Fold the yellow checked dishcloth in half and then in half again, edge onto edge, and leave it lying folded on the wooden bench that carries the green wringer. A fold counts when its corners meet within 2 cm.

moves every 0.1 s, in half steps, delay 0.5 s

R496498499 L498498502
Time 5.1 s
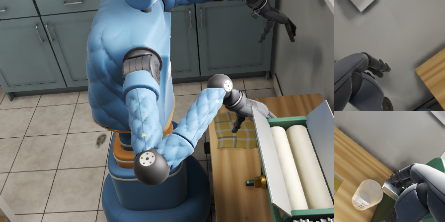C542 R542716460500600500600500499096t517487622i529606624m506607625r482607621e467682402 L582706570500600500400500502096t517513622i529394623m506393625r482393621e532683641

hold
R498498500e502506502 L498500502e498498500
Re499504504 Le494494499
Re497500505 Le490490500
R496500501e495498505 Le488488499
Re494498507 Le486484499
Re492496509 L500500502e484482499
Re492494509 Le484480499
Re492494511 Le484478499
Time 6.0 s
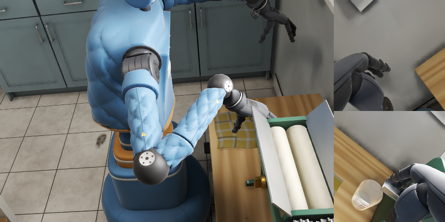C542 R543715460500600500600500499096t517487622i529606623m506607625r482607621e466682402 L582706570500600500400500502096t517513622i529394623m506393625r482393621e532682641

Re490492510 Le482476498
Re489490512 Le482474496
Re489490512 Le482474496
Re489488512 Le484476497
Re492488511 L498498502e485478495
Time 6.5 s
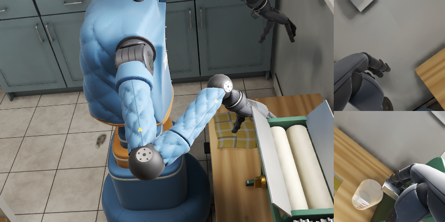C542 R542716460500600500600500499096t517487622i529606623m506607625r482607621e464679404 L582706570500600500400500502096t517513622i529394623m506393625r482393621e528677641

Re492490511 Le487478495
R498496502e494490509 Le489480496
Re494492509 L498496502e491484496
Re496494507 L498496502e493488496
R498496500 Le496490497
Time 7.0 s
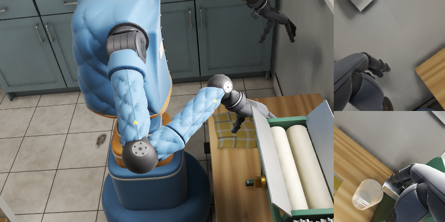C542 R542716460500600500600500499096t517487622i529606623m506607625r482607621e460675406 L582706570500600500400500502096t517513622i529394623m506393625r482393621e523670641

R498494500 L498496502
R498494502
hold
hold
hold
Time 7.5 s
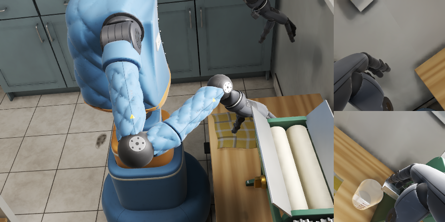C542 R542716460500600500600500499096t517487622i529606623m506607625r482607621e458672409 L582706570500600500400500502096t517513622i529394623m506393625r482393621e520665640

hold
R490504518t500503501i500497501m500496500r500496500 L476506489500504500500t500497501i500503501m500504500r500504500
R482510537500498500500t500509502i499491501m500491500r501491500 L450520475500506500500t500491502i499509501m500509500r501510500
R477516550500498502500t500511501i499489501m500488500r501488500 L427530466500508502500t500489501i499511501m500512500r501512500
R474522556500498502500t500511501i499488500m500488500r501488500 L419534458500510502500t500489501i499512500m500512500r501512500
R469526559500496502500t500511500i499489500m500488500r501488500 L415538456502512502500t500489500i499511500m500512500r501512500e490526488
R465528558500496502500t500511500i499488500m500488500r501488500 L413538455502512502500t500489500i499512500m500512500r501512500e491526484
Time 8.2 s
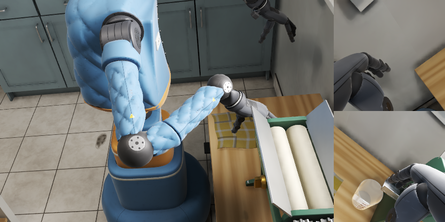C542 R542716460500600500600500498096t517487622i529606624m506607625r482607621e458672409 L582706570500600500400500502096t517513622i529394624m506393625r482393621e520664640

R466530554500496502500t500511500i499488500m500488500r501488500 L413538457500512502500t500489500i499512500m500512500r501512500e492530480
R465534552t500511500i499489500m500488500r501489500 L415544458499512504500t500489500i499511500m500512500r501511500e490536478
R463536548500498502500t500510500i500495500m500495500r500495500 L417544458500510502500t500490500i500505500m500505500r500505500e489536473
R460540543500496502500t500502500i500496500m500496500r500496500 L417544458500510502500t500498500i500504500m500504500r500504500
R460546536500496502500t500502500 L417548458502512502500t500498500
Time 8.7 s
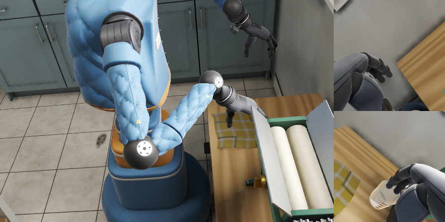C542 R535722475498600500600502501068t517504624i527588625m506589625r484588621e459682415 L562716559499600501401498511068t517496624i527412625m506411625r484412621e517671638

R462550533500498502500i500498500 L421552459502512502500i500502500
R464554525502498502500t500508499i500495499m500497499 L425556460500512502500t500492498i500505499m500503499
R468556518502496502500t500501500i500499500m500499500 L428562464499512504500t500498500i500501500m500501500e480536469
R473560511500496502500t500501500i500501500 L437572468500512502500i500499500e479534473
R480562508500498502500t500498500 L448578475500510502500e474534476
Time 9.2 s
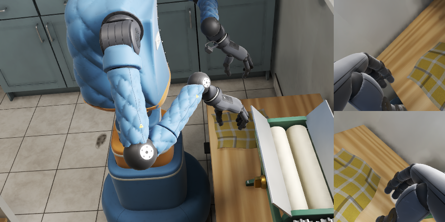C542 R526733487496600500600504504044t517516624i526576625m506576625r485576621e457692423 L539728547497600501402496521044t517484624i526424625m506424625r485424621e514680632

R489552504500498502500m500501500 L466568485500508502500m500499500e479526485
R493536503i500501500 L483552494500506502500
R498518502 L494528499500504500500
hold
hold
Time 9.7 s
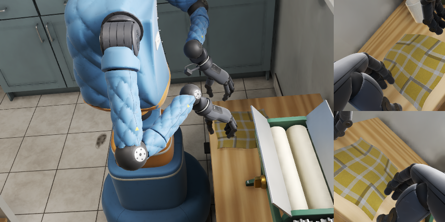C542 R517749492494600500600506507039t517519624i526574625m506575625r485575621e450697427 L520747537495600502406494532039t517481624i526426625m506426625r485425621e508691623

hold
hold
hold
R498494502 L498494502
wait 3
R500506502 L500508502
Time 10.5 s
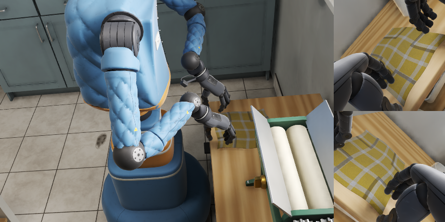C542 R516756493493600499599507508040t517518624i526575625m506575625r485575621e448698429 L517756535494600503407493536040t517482624i526425625m506425624r485425621e505696621

R502522500 L498524502
R504536501 L498534502
R502540500 L498528500
R498534502 L500514500
R498524502 L500506502
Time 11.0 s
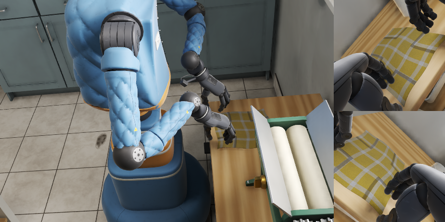C542 R516756493493600499599507508040t517518624i526575625m506575625r485575621e448698428 L517756535494600503407493536040t517482624i526425625m506425624r485425621e505696621

R496518501 L498504502
L498504502
R490512500i500504501m500502501
hold
R492512500i500505501m500502501
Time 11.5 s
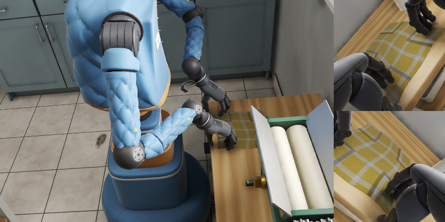C542 R518765493494600500600506508039t517518624i526574624m506575624r485575621e447700431 L517763535494600503407493536040t517482624i526425625m506425624r485425621e503698620

Rm500503501
Ri500506502m500503502
R483510505498500508500 L495502503
R463508511498500510500i501507502 L487508505
R454512513500500502500 L480512510497500493500
R457518511501500486500 L473512513492500480500
R461520508501500474500i500499500m500499500 L470514514488500471500
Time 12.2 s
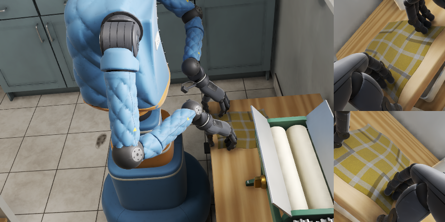C542 R518765493496600500600504507038t517518623i526573624m506574624r485575621e446701431 L516764535494600503407493536040t517482624i526425625m506425624r485425621e502698620

R463522509500500469500i500498500m500498500 L470516514487500467500m500501500
R468522508503500468500t500501500i500498499m500499499r500498500 L475516513489500467500t500497499m500501500r500504500e467518511
R472520508503500468500t500505500i500495499m500497500r500497500e439498526 L475516511488502469500t500493499i500503500m500502500r500505500
R474518507503502468500t500502500i500496499m500499500e444502531 L480514510487502467500t500499500i500501500m500500501r500502500
R476516507503502466500t500502500i499494500m500499500 L480514510487500467500t500497500i500503500m500501500r500501500
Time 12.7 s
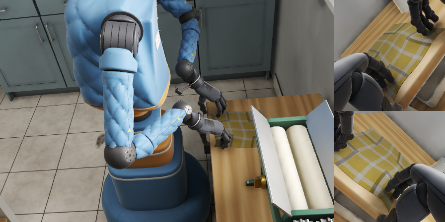C542 R512765495504600500600496507045t517518623i527580626m506579625r485575621e440701432 L513766537505600498407505536041t517482624i526424625m506424624r485425621e499700623

R478516508501500465500t500503500i500498500m500499500r500497500 L481512510487500467500t500500501m500502500r500501500
R482514507501500467500i500497500m500498500r500501500 L484510509487502467500t500498500i499505500m500506500
R486510507503500468500t500501500i500499500m500497500r500498500 L487508505488502469500t500496500i499506500m500510500r500504500
R489506506503500468500t500503500i500499500m500492500r500499500 L487506501488500471500i499506500m500505500
R491502504501498474500t500503500m500487500r500499500 L490504500490500478500t500496500i499507499m500506499r500505500
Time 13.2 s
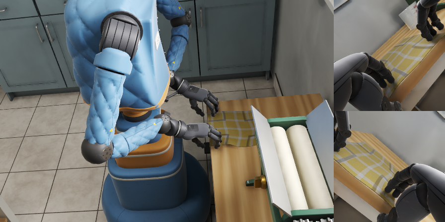C542 R507768497537593502593463505042t517521623i526579625m506581625r485572621e422700438 L509768539536592485414539534038t517478623i526424625m506422625r485429621e489706626

R495496503m500487499 L492500500t500496500i499507499m500507499r500504500
R498494502t500503500m500499499 L496496499498500498500i499507500r500505500
R498496500t500503500 L496496497t500497500m500505500r500504500
R500494500t500508500 L498494498t500496500i499506500m500505500r500505500
R504486501t500499500i500498500m500498500r500499500 L501488496t500496500i499508499m500506500r500504500e511496498
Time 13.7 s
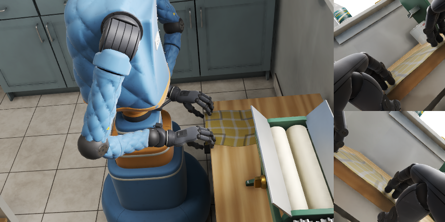C542 R504770498564577503577436504037t517525624i526579625m506577625r485571621e418703445 L506770540561575475430566528029t517474624i526429625m506428625r486433621e481710624

R504486501t500503498i500495499m500495499 L502488498t500496500i499507499m500506500r500503500
R502492500t500502500i499494500m500495500r500495500 Li500502500m500503500r500502500
R500496500t500502500i499491499m500492500r501490500 Lt500495499i500503499m500502499r500504500
Rt500500501i499488500m500489500r501489500 Lt500490497i499506498m500503498r500505500
Rt500502500i500495500m500495500r501494500 Lt501488496i499508498m500504499
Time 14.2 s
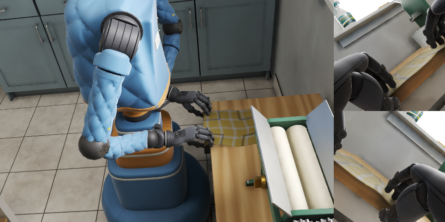C542 R504769499566575503575434505029t517531624i526579625m506574625r485571621e418703445 L506768539563573474432568527016t517469624i525437625m506436625r486440621e480711623

Ri500496500m500495500r501494500 Lm500503499
Rt500503500i500495500m500495500r501494500
Rt500503500r501494500 Lt501493498i499507498r500501500
Rt500503500i500495500m500494500r501494499 Lm500501500
Rt500504500i499495500m500494499r501494499 Lr500501500
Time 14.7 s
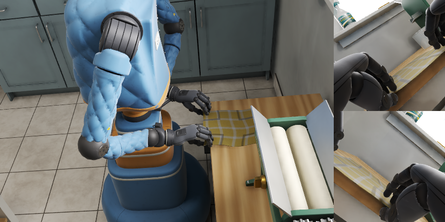C542 R505768499566575503575434505016t517532623i525566625m506562624r486560621e418702444 L507767539563573474432568527002t517461622i524443624m506442624r487445621e481710623

Ri499495500m500498499 Li499508497m500502500r500501500
Rt500504500i499494500r500497500 Lt501493497r500501500
Rt500505500i499493500 Lr500501500
Rt500506499i500497499
Rt500506499i500496498r500501500 L498502502
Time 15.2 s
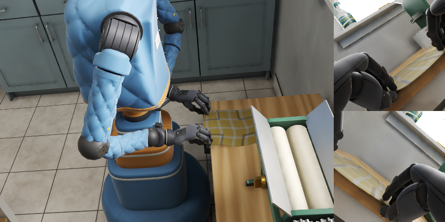C542 R505767499566575503575434505007t517536623i525560625m506558626r487551621e418702444 L507767539563573474432568527000t518458622i524443625m506444623r487447621e481710623

Rt501510497i499491497m500496499
Rt501514495i499487496m500495498
Rt502516494i499485496m500494498
R500498500501500506500r500499500 L500498502503500505500
R502490498499500514500 L502488500505500513500
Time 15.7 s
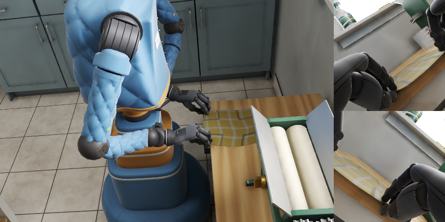C542 R505767499566575503575434505005t517537625i524558626m506558625r487548621e418702444 L507767539563573474432568527000t518458621i524444625m506445623r487449621e481710623

R508478500498500520500i499487495 L508476500508500518500
R516464499497502522500 L514460501508500520500
R522454501497502522500 L522450501508500520500
R529450500500500520500 L529450500508500520500e537474518
R535454499500500520500 L535454499508500518500e540472513
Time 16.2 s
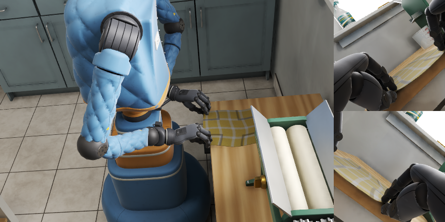C542 R505767499564576504576436504001t517539624i524556626m506556625r487548621e418702444 L507766539561575475430566528000t518457621i524444624m506445623r487449621e482710623

R541460498497500522500 L539460500508500518500e539472510
R545466501497500522500 L543466499508500520500e539472508
R547472502499500522500 L547470500508500520500e540470504
R547478502499498522500 L547476500508500520500
R545486501498498520500 L545484499507500518500
